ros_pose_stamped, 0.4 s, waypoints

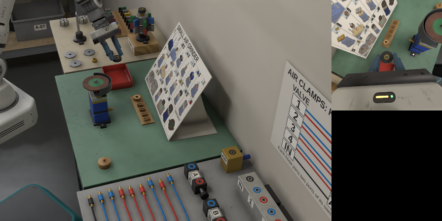R 512 -178 176, 0 -57 -82, -100 3 -2, 36. Base. Camera -528 -1378 1128, 59 52 -62, 67 -74 1
pose: {position: {x: 0.5120, y: -0.1777, z: 0.1756}, orientation: {x: 0.662, y: -0.687, z: 0.214, w: 0.209}}
gripper: {position: 0.0361}
base: {forward: 0.0000, left: 0.0000, turn_left: 0.000}

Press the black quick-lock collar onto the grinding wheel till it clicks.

pose: {position: {x: 0.3775, y: -0.2345, z: 0.2241}, orientation: {x: 0.524, y: -0.798, z: 0.168, w: 0.246}}
gripper: {position: 0.0247}
base: {forward: 0.0002, left: 0.0000, turn_left: 0.000}
